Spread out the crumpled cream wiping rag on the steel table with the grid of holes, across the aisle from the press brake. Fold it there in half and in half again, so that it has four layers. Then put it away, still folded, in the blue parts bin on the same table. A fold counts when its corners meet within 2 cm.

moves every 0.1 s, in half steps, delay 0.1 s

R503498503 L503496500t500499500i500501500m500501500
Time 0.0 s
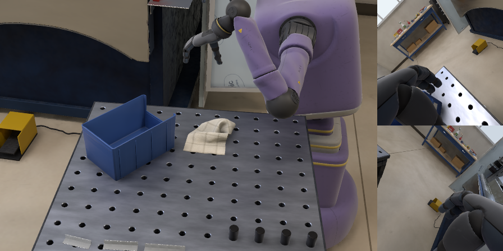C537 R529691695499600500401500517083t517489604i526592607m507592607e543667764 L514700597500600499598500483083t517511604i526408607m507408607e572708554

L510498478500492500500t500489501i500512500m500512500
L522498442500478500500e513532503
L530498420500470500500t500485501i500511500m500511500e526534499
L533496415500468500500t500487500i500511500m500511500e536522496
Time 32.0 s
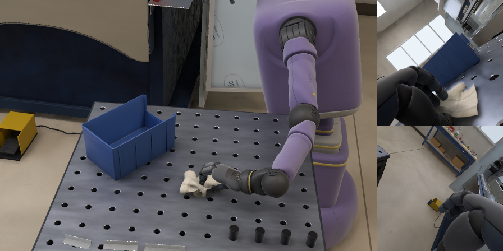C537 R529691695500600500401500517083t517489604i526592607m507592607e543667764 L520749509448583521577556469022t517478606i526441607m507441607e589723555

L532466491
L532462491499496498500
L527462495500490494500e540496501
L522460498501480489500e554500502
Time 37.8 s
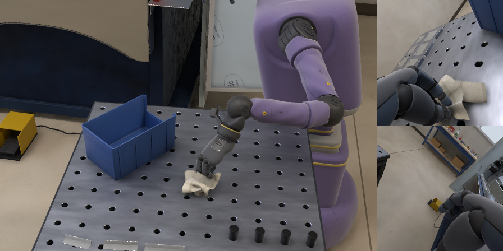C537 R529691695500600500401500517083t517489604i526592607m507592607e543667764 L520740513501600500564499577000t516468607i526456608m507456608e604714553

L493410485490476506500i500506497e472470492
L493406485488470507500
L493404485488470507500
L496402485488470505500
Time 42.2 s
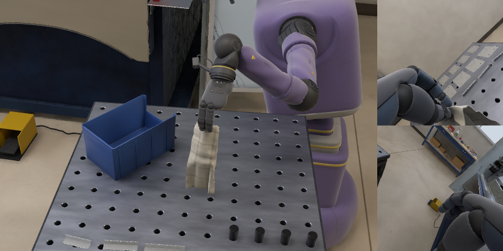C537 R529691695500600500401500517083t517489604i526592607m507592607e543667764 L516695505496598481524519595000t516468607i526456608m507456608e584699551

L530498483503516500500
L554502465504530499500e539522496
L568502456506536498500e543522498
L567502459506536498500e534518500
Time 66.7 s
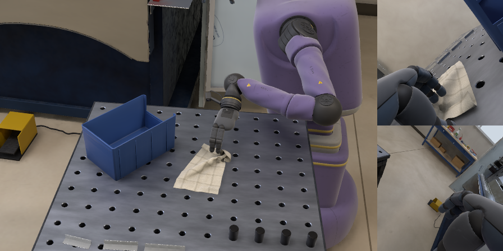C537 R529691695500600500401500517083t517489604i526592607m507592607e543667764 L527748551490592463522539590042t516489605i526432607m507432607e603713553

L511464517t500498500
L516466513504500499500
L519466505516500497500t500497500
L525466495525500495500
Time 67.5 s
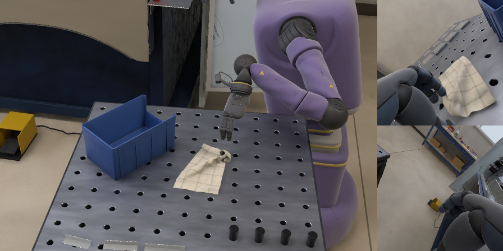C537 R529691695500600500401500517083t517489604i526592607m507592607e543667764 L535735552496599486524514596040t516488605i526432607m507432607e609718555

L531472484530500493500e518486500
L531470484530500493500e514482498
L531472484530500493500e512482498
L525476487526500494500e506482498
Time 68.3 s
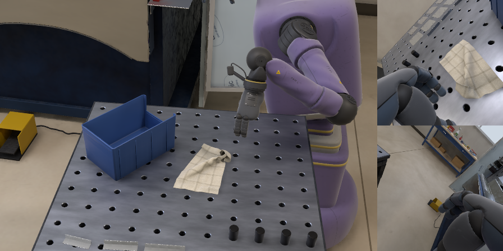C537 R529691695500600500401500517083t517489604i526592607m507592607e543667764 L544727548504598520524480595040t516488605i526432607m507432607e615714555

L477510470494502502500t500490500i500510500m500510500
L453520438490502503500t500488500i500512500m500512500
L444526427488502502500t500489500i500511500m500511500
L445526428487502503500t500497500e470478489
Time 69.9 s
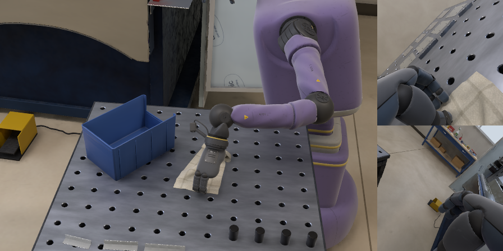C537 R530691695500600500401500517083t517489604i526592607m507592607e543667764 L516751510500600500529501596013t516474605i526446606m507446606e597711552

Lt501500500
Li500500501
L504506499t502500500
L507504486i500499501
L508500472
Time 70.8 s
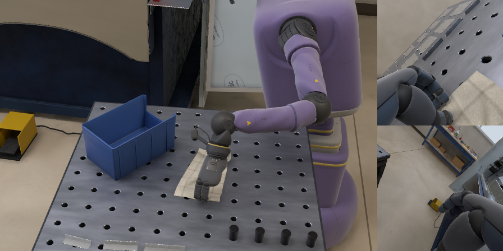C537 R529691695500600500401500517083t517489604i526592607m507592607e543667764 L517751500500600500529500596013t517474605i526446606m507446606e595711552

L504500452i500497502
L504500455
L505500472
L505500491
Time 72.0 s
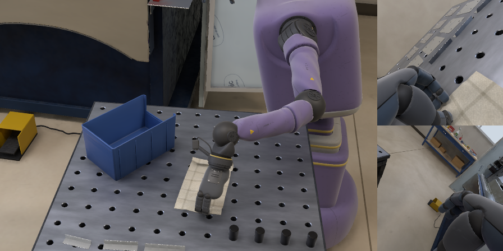C537 R529691695500600500401500517083t517489604i526592607m507592607e543667764 L517751490499600499529501596013t517474605i526446606m507446606e590709551

hold
Li500497501
L504500502t500501500i500496501m500499500
L504482502t500508500i500490501m500494500
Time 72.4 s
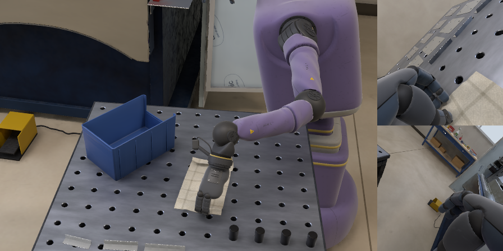C537 R529691695500600500401500517083t517489604i526592607m507592607e543667764 L517751490499600499529501596013t516473606i526445607m507445607e590709551

L505456506t500510500i500489501
L512442524502502499500t500506499i500494499e509494498
L523444546506502498500i500499499e527500501
L534452565507502496500i500501499
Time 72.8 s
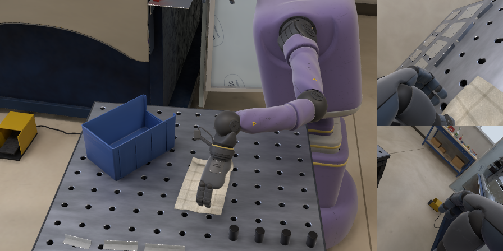C537 R529691695500600500401500517083t517489604i526592607m507592607e543667764 L519743493500600500529500596028t516481606i526438607m507438607e592709551

L542456577507502496500
L545458585509502498500
L545458585510504497500
L544458586510504497500e531508506
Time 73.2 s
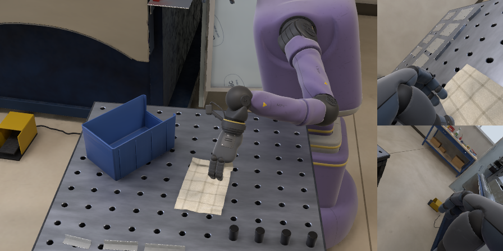C537 R529691695500600500401500517083t517489604i526592607m507592607e543667764 L528734510502600506530494595027t516481605i526438607m507438607e601713552

L544458586509502495500
L545460588509502495500
L545460588510504497500e515496503
L544458586512504495500e523482499
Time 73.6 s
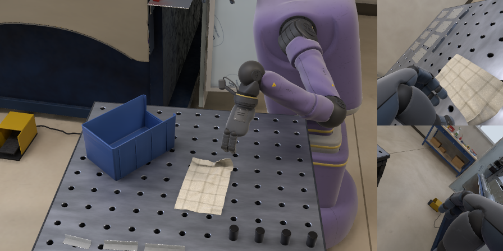C537 R529691695500600500401500517083t517489604i526592607m507592607e543667764 L536725529504599512532487594027t516481605i526438607m507438607e607716554

L545458585512502495500e527466498
L531470562507502496500e522468498
L515486527e507480496
Le498492501
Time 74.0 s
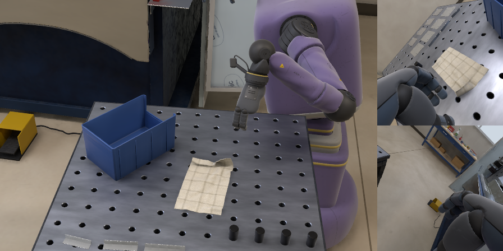C537 R530691695500600500401500517083t517489604i526592607m507592607e544667764 L544718544506598517533482593027t516481605i526438607m507438607e613711554

hold
hold
hold
hold
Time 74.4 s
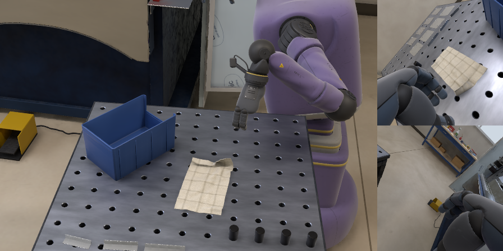C537 R529691695500600500401500517083t517489604i526592607m507592607e543667764 L544718544507598518533481592027t516481605i526438607m507438607e613710554

L488514486498514504500t500506500i500494500m500494500
L474530469495528507500
L472538463492534506500
L472538463492534506500
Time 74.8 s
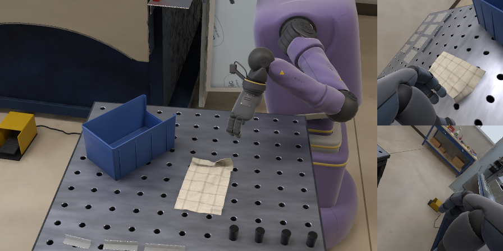C537 R529691695500600500401500517083t517489604i526592607m507592607e543667764 L540723539507599515546484587037t516486605i526434607m507434607e615711555

L472536463492534509500e497524505
L472536463492534509500e494528505
L471536462491532508500
L472536463491532508500
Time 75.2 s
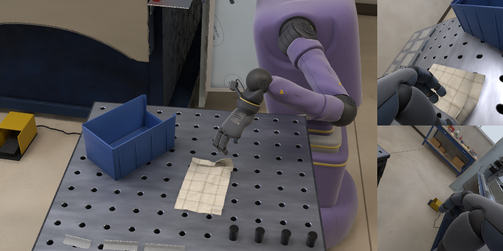C537 R529691695500600500401500517083t517489604i526592607m507592607e543667764 L533732530505600508568491573039t516487605i526433607m507433607e615716556

L472536463494534508500
L473536468494532508500
L480534480494524505500
L491534495495516504500
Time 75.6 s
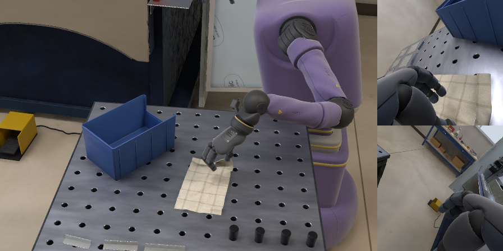C537 R529691695500600500401500517083t517489604i526592607m507592607e543667764 L527741522502600502584498555039t516487605i526433607m507433607e614718556

L499530511
L506526523
L509518529
L507512530
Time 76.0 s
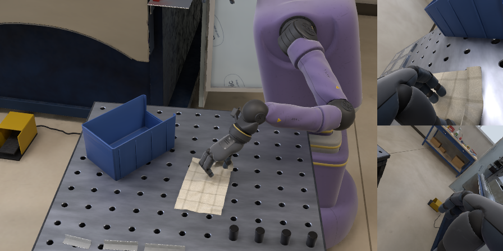C537 R529691695500600500401500517083t517489604i526592607m507592607e543667764 L527748525501600501586499550039t516487605i526433607m507433607e615721557

L506510529
L506508526
L506506523
L505506519
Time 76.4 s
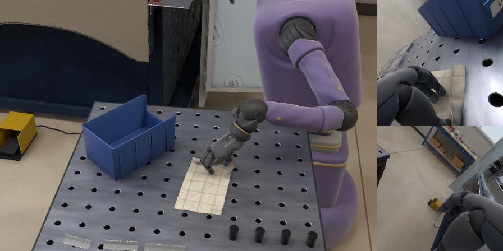C537 R529691695500600500401500517083t517489604i526592607m507592607e543667764 L527751531500600501586500550039t516487605i526433607m507433607e618722559

L505504512
hold
hold
hold
L505502512
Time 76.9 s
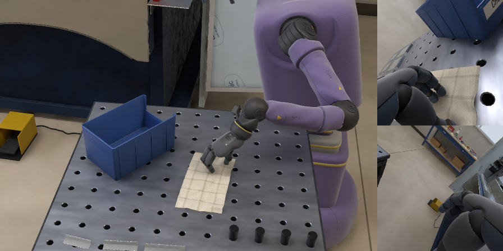C537 R529691695500600500401500517083t517489604i526592607m507592607e543667764 L528751533500600500586500551039t516487605i526433606m507433606e619723560

L509500524m500499500
L512500529e510496502
L510500531
L509500532
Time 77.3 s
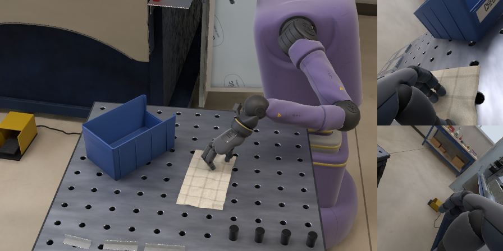C537 R529691695500600500401500517083t517489604i526592607m507592607e543667764 L529751536500600500586500551039t516487605i526432606m507432606e621723560

L509500532
L511500532
L512500529
L508500519
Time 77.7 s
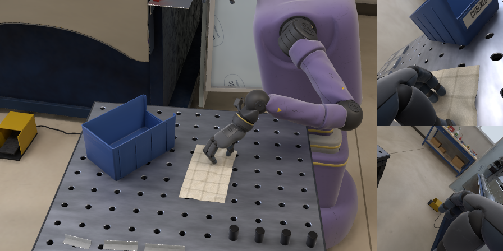C537 R529691695500600500401500517083t517489604i526592607m507592607e543667764 L530751543500600500586500551040t516487605i526432606m507432606e623724561

Lm500501500
hold
hold
L503476500t500505500i500496500m500495500
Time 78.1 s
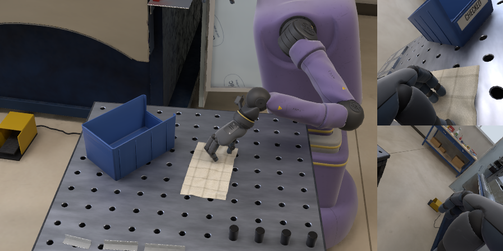C537 R529691695500600500401500517083t517489604i526592607m507592607e543667764 L530751545499600500586500551039t516487605i526432606m507432606e624724562

L504452502m500494500
L507448502502492499500m500496500
L510456502505482496500
L513466503506476495500
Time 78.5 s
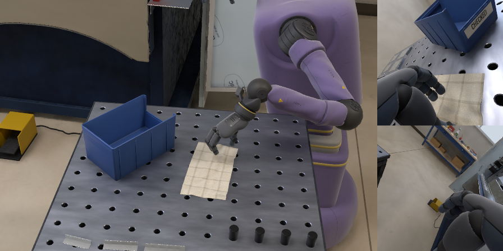C537 R529691695500600500401500517083t517489604i526592607m507592607e543667764 L531743546501600502584499554048t516491605i526428606m507428606e622723561

L515472503506472495500
L517476501505468493500
L517476501505468493500
L517476501506470495500e484484490
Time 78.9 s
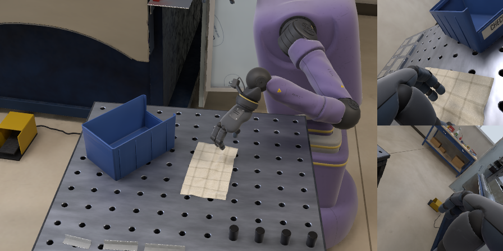C537 R529691695500600500401500517083t517489604i526592607m507592607e543667764 L534737546504600506570493572048t516492605i526428606m507428606e620721559

L517474501506470495500e485480489
L515476503506470495500
L515476503506468495500
L517474501506468495500
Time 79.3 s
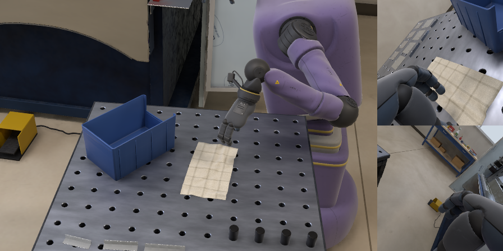C537 R529691695500600500401500517083t517489604i526592607m507592607e543668764 L537733546505599512551487585048t516492605i526428606m507428606e617718557

L518476503506470495500
L518476503506470495500
L515476503506472495500e482484491
L510484502505482496500e489486493
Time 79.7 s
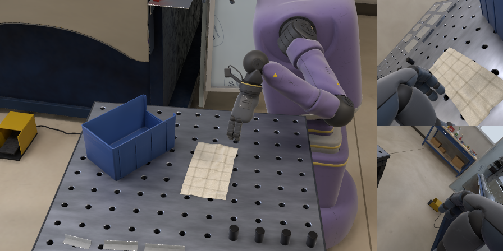C537 R529691695500600500401500517083t517489604i526592607m507592607e543667764 L541728547504598518529481594048t516492605i526428606m507428606e613716555

Le492490496
hold
hold
L474518478491500502500
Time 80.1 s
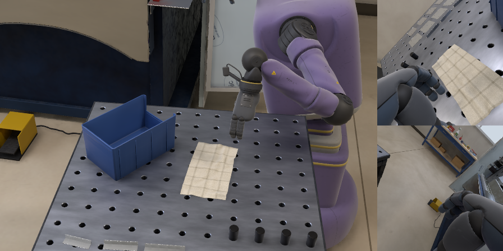C537 R529691695500600500401500517083t517489604i526592607m507592607e543667764 L541727547505598520523480595048t516492605i526428606m507428606e612714554

L444538455483498504500
L435546447481496505500
L436546449480498507500
L447548456481498505500
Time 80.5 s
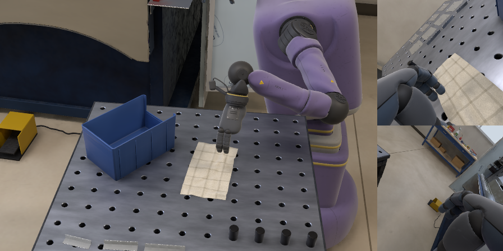C537 R529691695500600500401500517083t517489604i526592607m507592607e543667764 L530735537502600509522491597048t516492605i526428606m507428606e608712553

L459548467485498504500e473500496
L477548482e484510500
L492546494497500503500e496508501
L502538499
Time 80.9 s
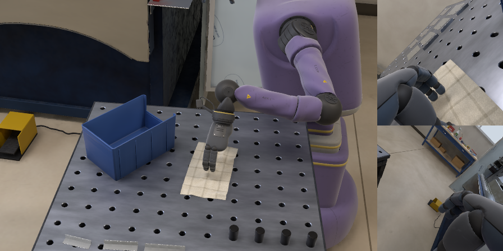C537 R529691695500600500401500517083t517489604i526592607m507592607e543667764 L522747531500600501522499598048t516492605i526428606m507428606e603712552

L503528500
L501512502
hold
hold
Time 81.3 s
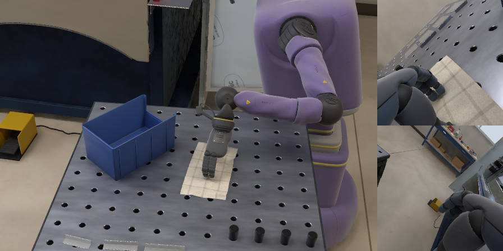C537 R530691695500600500401500517083t517489604i526592607m507592607e543667764 L522751530499600499522501598048t516492605i526428606m507428606e604713553

L503504503502500499500t501493500i500505500m500505500
L503502503
L504500502
Lt500495500i500504500m500504500
L504500502t500496500i500504500m500504500
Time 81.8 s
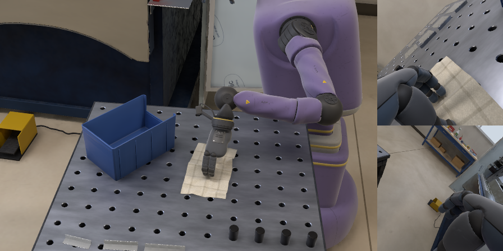C537 R529691695500600500401500517083t517489604i526592607m507592607e543667764 L522751531500600499522501598039t517487605i526432606m507432606e604713553

Li500504500m500504500
Lt500497500i500504500m500504500
L503498503t500497500i500504500m500504500
Lt500497500i500504500m500504500
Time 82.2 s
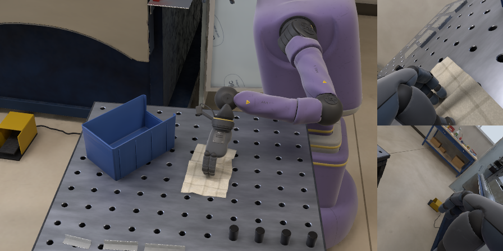C537 R529691695500600500401500517083t517489604i526592607m507592607e543667764 L522751531500600499522501598031t517483605i526437606m507437606e604713553

Lt500496501i500504501m500504501
Lt500496500i500504501m500504501
Lt500496500i500504500m500504500
Lt500495500i500505500m500505500
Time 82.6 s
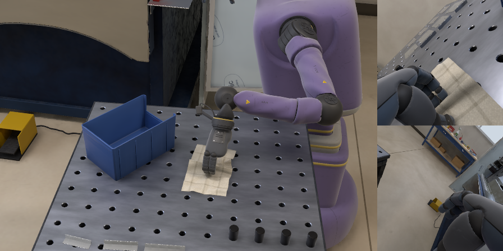C537 R529691695500600500401500517083t517489604i526592607m507592607e543667764 L522751531500600500522500598023t517480606i526442606m507442606e604713553

Li500505500m500505500
Lt500496500i500504500m500504500
L503498500t500495500i500505500m500505500
Lt500495500i500504500m500504500
